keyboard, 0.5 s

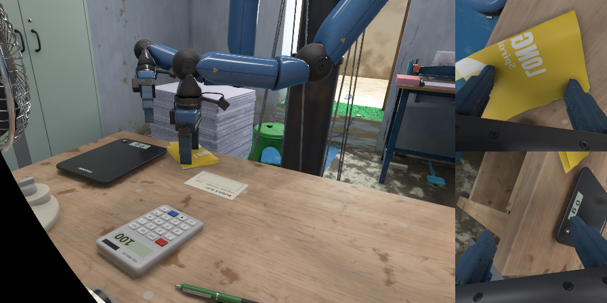R -241 258 909, 14 78 -61, 17 -62 -76, 94. L -90 310 724, 0 100 1, -9 1 -100, 88. Camera 325, 1 39 92, 100 -3 0

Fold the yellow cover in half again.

L> a9 w4 e18
